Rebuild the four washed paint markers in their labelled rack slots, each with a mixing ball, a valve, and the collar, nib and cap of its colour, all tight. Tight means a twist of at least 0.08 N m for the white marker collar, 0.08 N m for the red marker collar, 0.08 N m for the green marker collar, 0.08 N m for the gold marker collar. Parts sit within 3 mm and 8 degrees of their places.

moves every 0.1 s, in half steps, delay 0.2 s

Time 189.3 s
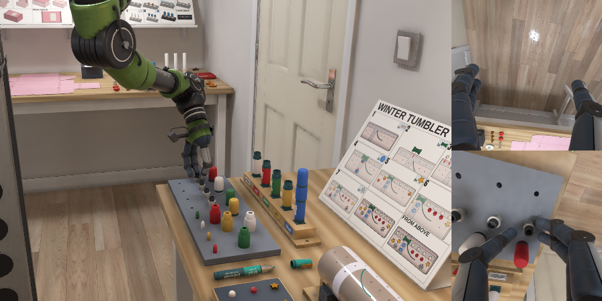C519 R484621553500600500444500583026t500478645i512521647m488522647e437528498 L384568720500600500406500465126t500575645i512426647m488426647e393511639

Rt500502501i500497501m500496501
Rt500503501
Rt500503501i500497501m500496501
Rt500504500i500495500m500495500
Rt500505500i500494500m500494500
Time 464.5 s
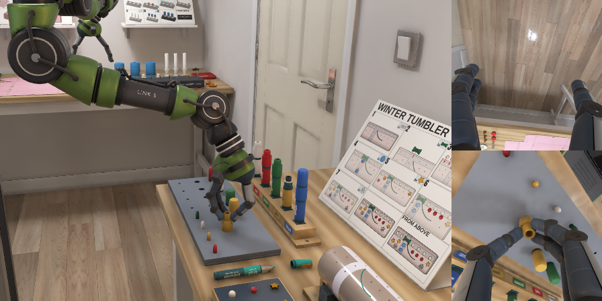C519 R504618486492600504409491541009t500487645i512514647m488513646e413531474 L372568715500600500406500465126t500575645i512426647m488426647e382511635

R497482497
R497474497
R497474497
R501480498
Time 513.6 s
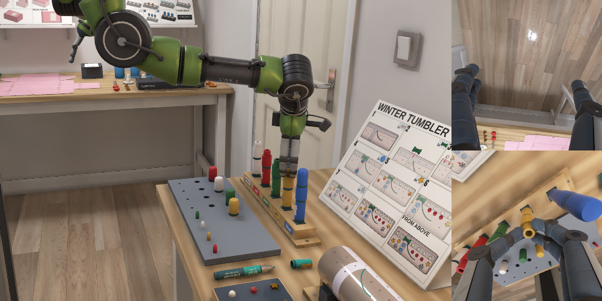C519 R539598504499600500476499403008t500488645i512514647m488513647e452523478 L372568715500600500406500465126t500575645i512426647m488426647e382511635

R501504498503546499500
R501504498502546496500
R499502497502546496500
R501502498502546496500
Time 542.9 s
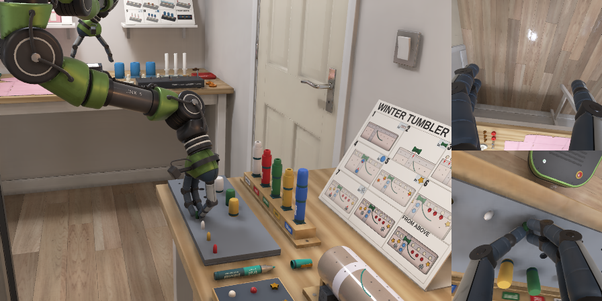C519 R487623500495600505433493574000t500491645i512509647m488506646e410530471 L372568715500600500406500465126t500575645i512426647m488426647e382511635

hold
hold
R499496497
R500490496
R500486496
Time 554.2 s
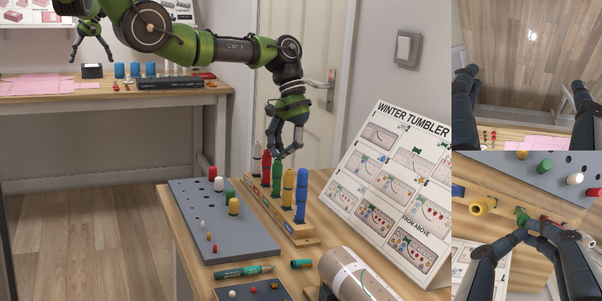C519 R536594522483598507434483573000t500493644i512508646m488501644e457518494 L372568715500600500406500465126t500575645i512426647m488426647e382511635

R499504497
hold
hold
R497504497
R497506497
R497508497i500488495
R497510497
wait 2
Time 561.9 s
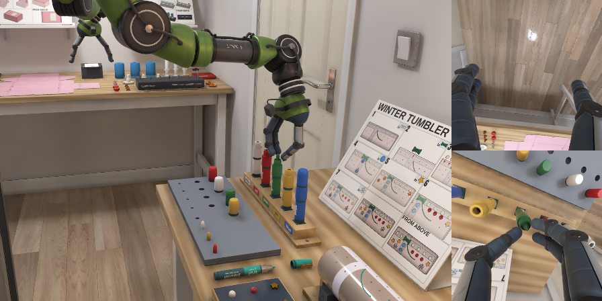C519 R536594522483598507434483573013t500485645i512514646m488515646e457519494 L372568715500600500406500465126t500575645i512426647m488426647e382511635

R499500497
R499502497t500504500i500496500m500496500
Rt500505500i500495500m500495500
hold
Rt500505500i500495500m500495500
Rt500505500i500495500m500495500
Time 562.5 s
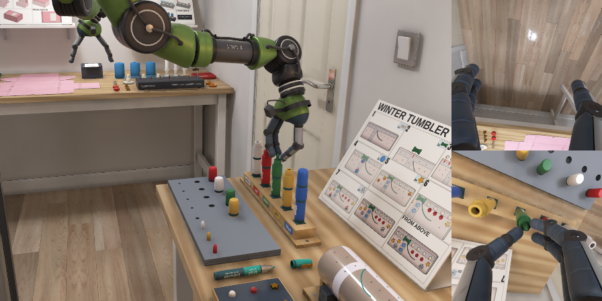C519 R536595522483598507434483573008t500487645i512512647m488512647e457519494 L372568715500600500406500465126t500575645i512426647m488426647e382511635

Rt500505500i500499500m500495500
Rt500502499i500498499m500499500
Rt500504498i500495498m500498499
Rt500505497i500492497m500498498
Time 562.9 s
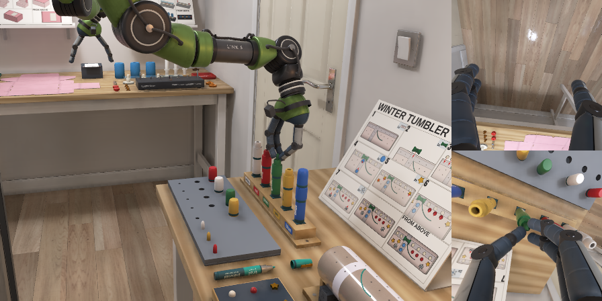C519 R536595522483598507434483573000t500491646i512510648m488507647e457519494 L372568715500600500406500465126t500575645i512426647m488426647e382511635

Ri500492497
Rt500506498i500491497m500497499
hold
hold
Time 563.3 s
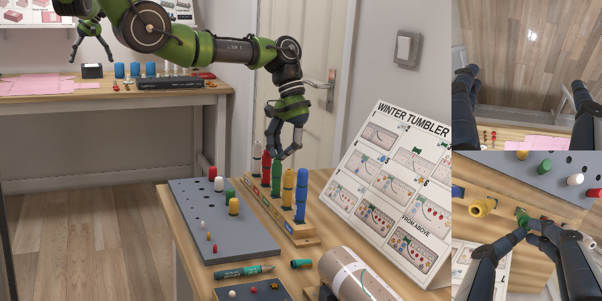C519 R536595522483598507434483573000t500492645i512510647m488505645e457519494 L372568715500600500406500465126t500575645i512426647m488426647e382511635

R499498497
R499496497
R499494497
R498492499
hold
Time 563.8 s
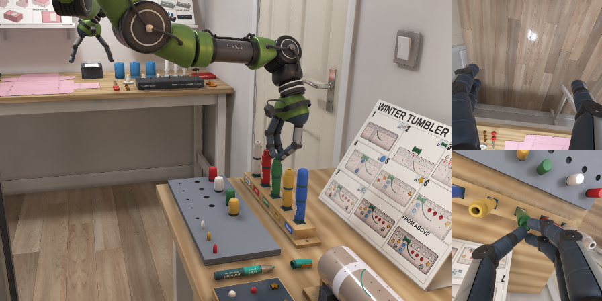C519 R536595522483598507434483573000t500492645i512510647m488503645e457519494 L372568715500600500406500465126t500575645i512426647m488426647e382511635

hold
R499498497
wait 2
R499502497
R499504497
R499504497
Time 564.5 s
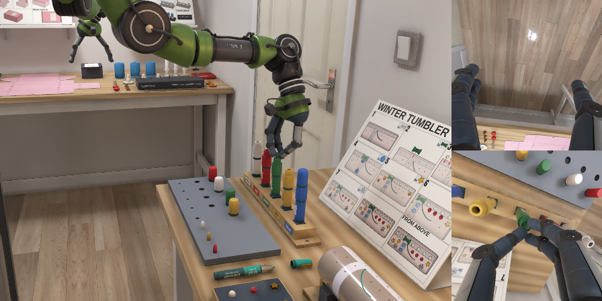C519 R536594522483598507434483573000t500492646i512510647m488503645e457519494 L372568715500600500406500465126t500575645i512426647m488426647e382511635

R499504497t500504498i500494497
Rt500501499i500498499
Rt500499500i500501500m500501500
Rt500498500i500502500m500503500
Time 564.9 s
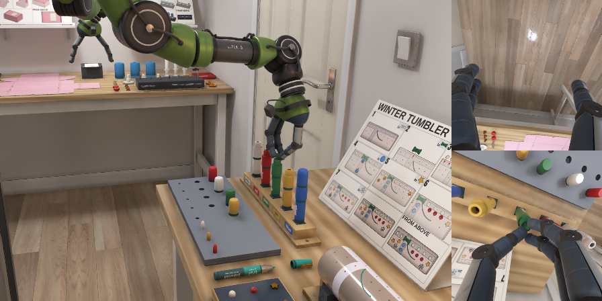C519 R536595522483598507434483573000t500492645i512510647m488503645e457519494 L372568715500600500406500465126t500575645i512426647m488426647e382511635

Rt500496500i500503500m500504500
Rt500495500i500504500m500505500
Rt500491500i500507499m500509501
Rt500493500i500504499m500508501
Rt500496500m500507501
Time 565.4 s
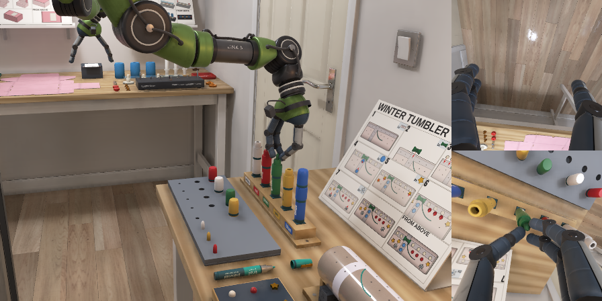C519 R536595522483598507434483573004t500489645i512513647m488507645e457519494 L372568715500600500406500465126t500575645i512426647m488426647e382511635

hold
Ri500499500
hold
hold
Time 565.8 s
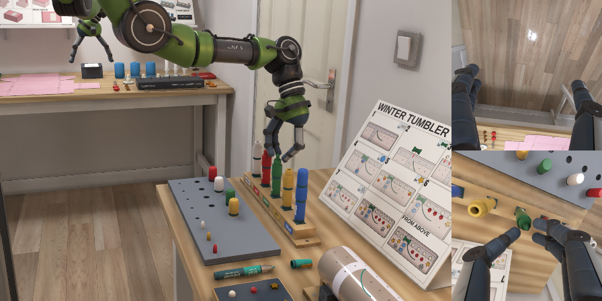C519 R536595522483598507434483573016t500482645i512517646m488515646e457519494 L372568715500600500406500465126t500575645i512426647m488426647e382511635

R499488497
R497474497
R492462492
R484460487
R469472476
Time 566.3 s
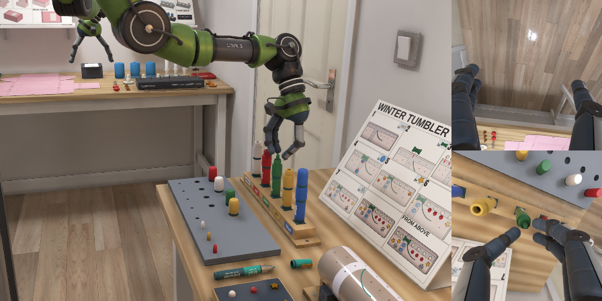C519 R536593522483598507434483573016t500482645i512516646m488515646e457519494 L372568715500600500406500465126t500575645i512426647m488426647e382511635

R455488463501500498500
R442502453
R435508448500500496500
R431516447500500496500
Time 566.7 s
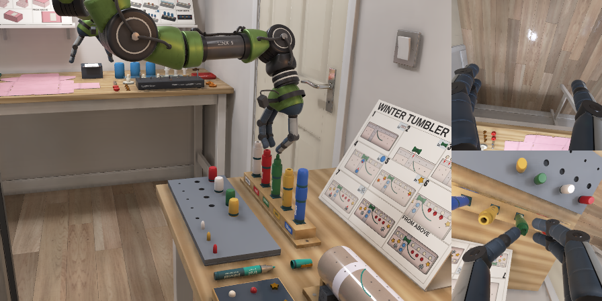C519 R530588518483598507434483573016t500482645i512516646m488515646e451522491 L372568715500600500406500465126t500575645i512426647m488426647e382511635

R430522446500500496500
R430534444500500496500
R432544445500500496500
R434552446501500494500
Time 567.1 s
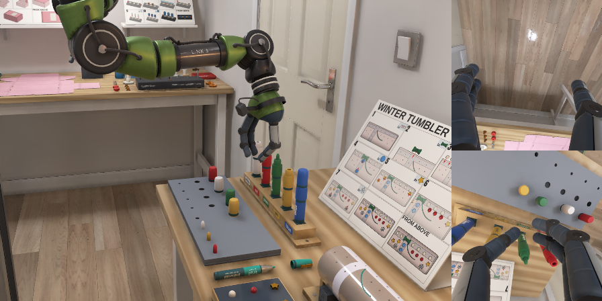C519 R519591509486599507433485573016t500482645i512516646m488515646e437528484 L372568715500600500406500465126t500575645i512426647m488426647e382511635

R433552448
R433550448501500494500
R433548448501500494500
R435546448
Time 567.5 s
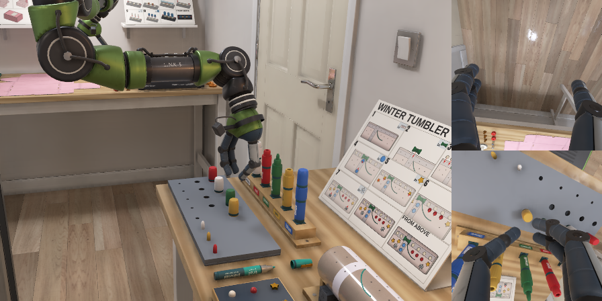C519 R507600500489599507433487573016t500482645i512516646m488515646e423530478 L372568715500600500406500465126t500575645i512426647m488426647e382511635

R439544450500500496500
R446544457500500496500
R455546463
R467550475
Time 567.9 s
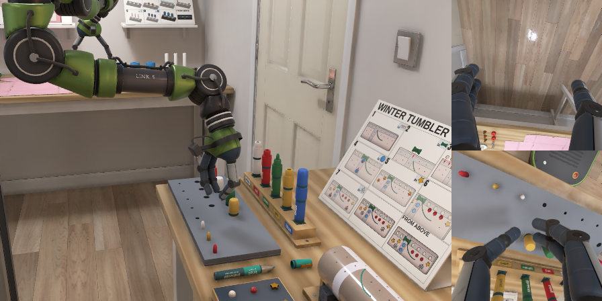C519 R496608492492599508432489573016t500482645i512516646m488515646e411530473 L372568715500600500406500465126t500575645i512426647m488426647e382511635

R481552483
R492548492
R497540497
R499524497
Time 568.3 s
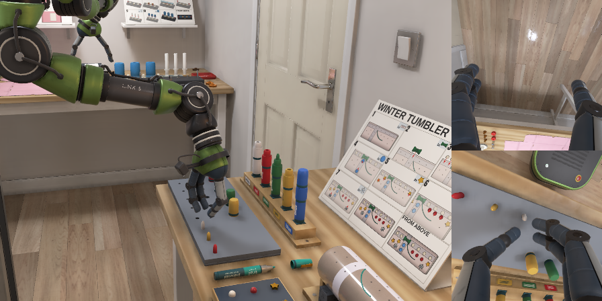C519 R491617488493599507432490573016t500482645i512516646m488515646e406530472 L372568715500600500406500465126t500575645i512426647m488426647e382511635

R499512497
R499502497
hold
hold
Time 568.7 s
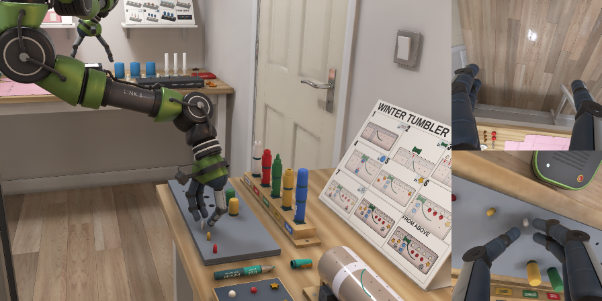C519 R491621488493599507432490573016t500482645i512516646m488515646e407530472 L372568715500600500406500465126t500575645i512426647m488426647e382511635

R499502497
R499506497t500504499i500497499m500498499
R499508497t500502500i500499500m500499500
R497508497t500503499i500498499m500498499
R498508495t500500501i500499501m500499501
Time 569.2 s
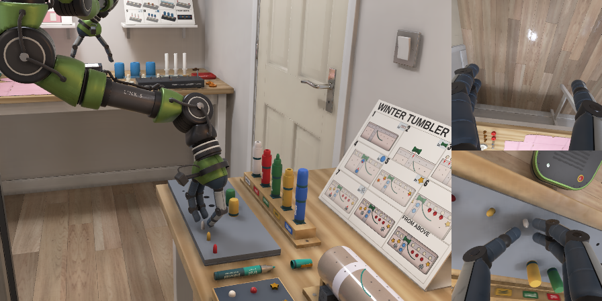C519 R491622488493599507432490573014t500484645i512515646m488515646e408530472 L372568715500600500406500465126t500575645i512426647m488426647e382511635

R498508495t500502500i500498500m500499500
R499506497t500505498i500496499m500497499
R499504497t500500501i500501500m500500501
Rt500498501i500501501m500501501
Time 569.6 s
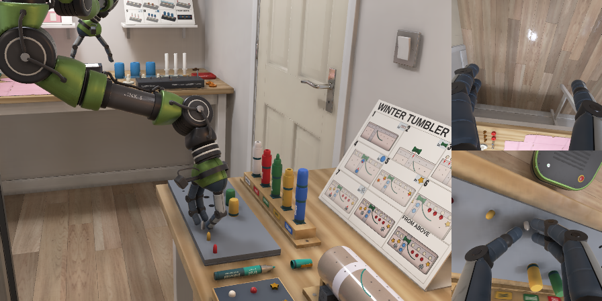C519 R491623487493599507432490573011t500486645i512513646m488514646e408530472 L372568715500600500406500465126t500575645i512426647m488426647e382511635

Rt500497501i500502501
hold
Rt500501500i500499500m500499500
Rt500505499i500497499m500496499
Rt500503500i500496500m500496500
Rt500505500i500495500m500495500
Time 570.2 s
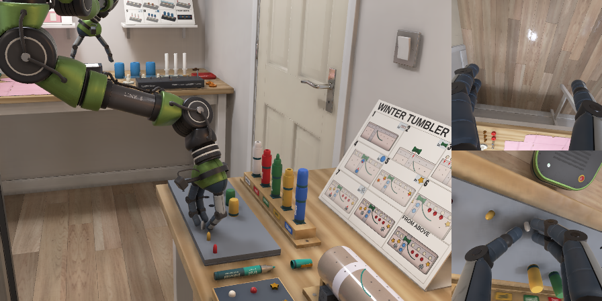C519 R491624487493599507432490573012t500485645i512514647m488514647e408530472 L372568715500600500406500465126t500575645i512426647m488426647e382511635

Rt500504500i500495500m500495500
Rt500504500i500495500m500495500
Rt500501500i500499500m500499500
Rt500503499i500496498m500498499
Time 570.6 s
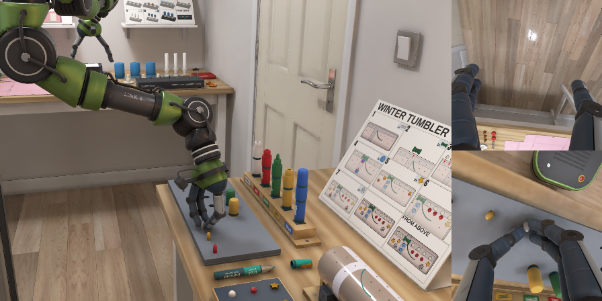C519 R491624487493599507432490573003t500490645i512510647m488509647e408530472 L372568715500600500406500465126t500575645i512426647m488426647e382511635

Rt500505497i500495497m500498498
hold
Rt500505498i500494498m500497499
Ri500493498
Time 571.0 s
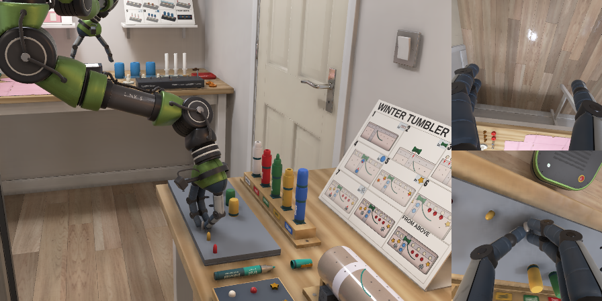C519 R491624487493599507432490573000t500491645i512509647m488506646e408530472 L372568715500600500406500465126t500575645i512426647m488426647e382511635

hold
hold
R499496497
R499490497
R499486497
